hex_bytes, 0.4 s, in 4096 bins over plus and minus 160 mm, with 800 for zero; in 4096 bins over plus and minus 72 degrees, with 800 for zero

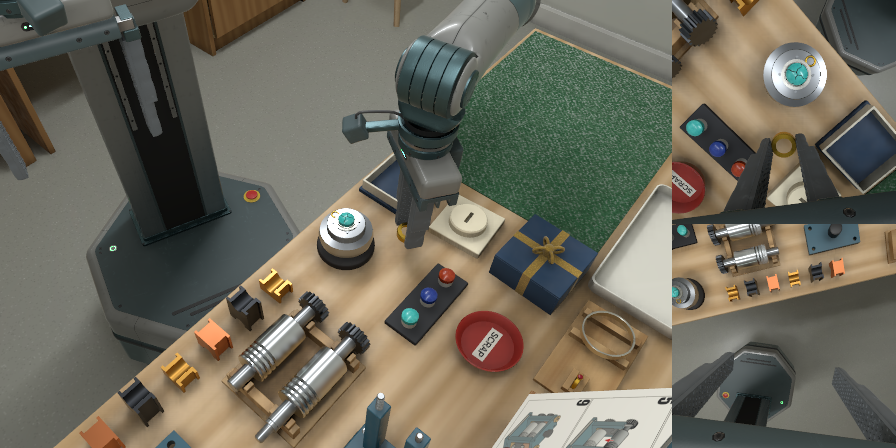R -259 430 451, 0 100 0, -89 0 -47, 128. L 103 646 507, -1 100 1, -25 -1 97, 31. Base. Camera 698, 0 78 62, 100 0 0

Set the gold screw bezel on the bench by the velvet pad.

8008008008008008000007FC7E9949800800800FFF800800800
